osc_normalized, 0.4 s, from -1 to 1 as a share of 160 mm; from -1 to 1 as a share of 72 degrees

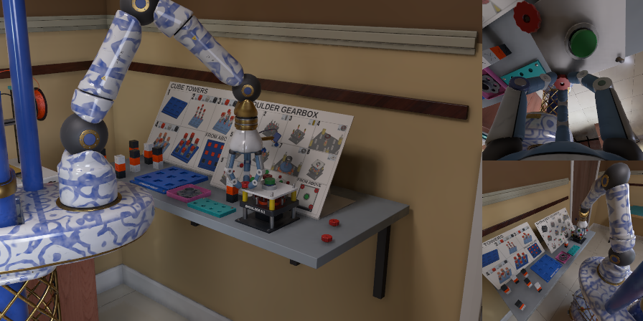R 454 -81 108, 0 1 -100, -50 -87 -1, 21, tips 0 -19 146, 15 9 146, -16 9 146. Base. Camera -137 -1352 583, 40 87 -28, 91 -41 0

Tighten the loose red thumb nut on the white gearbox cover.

[-0.001, -0.002, -0.001, 0.000, 0.003, -0.655, 0.92, 0.000, 0.000, 0.000, 0.000, 0.000, 0.000, 0.000, 0.000, 0.000, 0.000, 0.000, 0.000]
